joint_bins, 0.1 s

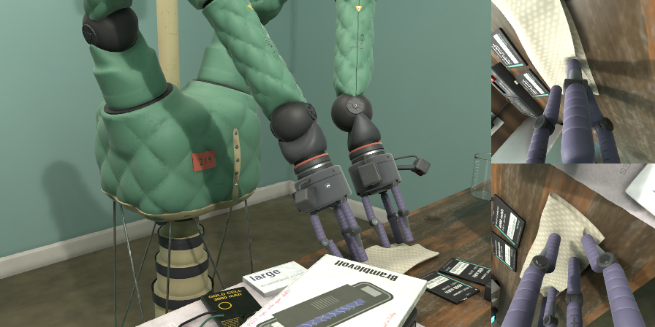R joints -5 32 57 68 -116 19 -35, 617 -70 20, 53 4 -85, -46 -83 -33, 33. L joints -7 46 32 85 -129 21 36, 623 50 21, 53 -8 -84, -85 0 -53, 33. Torso joints 229. Camera 1071 -686 380, -73 63 -26, 65 76 0

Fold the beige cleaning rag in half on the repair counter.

128 128 128 128 128 128 128 81 128 128 128 128 127 128 128 80 128
